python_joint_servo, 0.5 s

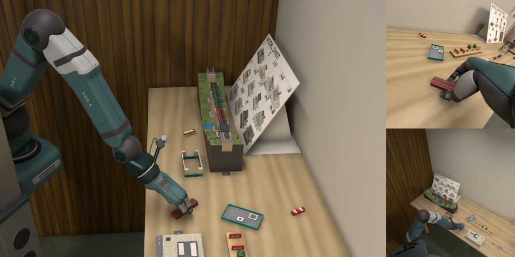R joints 84 25 127 -16 37, 146 -515 15, 38 -16 -91, -39 -92 0, 17, tips 16 23 125, 15 66 126, 6 43 74. Torso joints 581. Base. Camera -675 -947 867, 76 37 -54, 45 -90 1
arm.servo_j([1.467, 0.436, 2.224, -0.274, 0.644])
arm.gripper.move(0.017)
arm.move_thumb(0.016, 0.023, 0.125)
arm.move_index(0.015, 0.066, 0.126)
arm.move_middle(0.006, 0.043, 0.074)
torso.move(0.581)
base.move(0.000, 0.000, 0.000)

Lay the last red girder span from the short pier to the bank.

arm.servo_j([1.465, 0.384, 2.224, -0.223, 0.645])
arm.gripper.move(0.000)
arm.move_thumb(0.015, 0.031, 0.123)
arm.move_index(0.016, 0.057, 0.124)
